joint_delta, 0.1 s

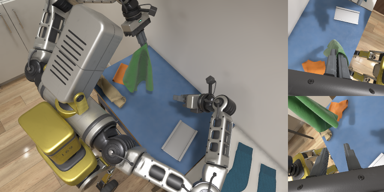R joints 125 78 -108 107 -40 76 -24, 385 -239 1094, 6 72 -69, 82 -43 -38, 34. L joints 126 28 -88 90 -49 79 -16, 401 -5 1205, 7 -50 -86, -99 -11 -1, 2. Torso joints 370. Base. Camera -84 -361 1789, 45 28 -85, 67 -73 11

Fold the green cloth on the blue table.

R444528494515525443367500 L500492504482507521481501 B500500500
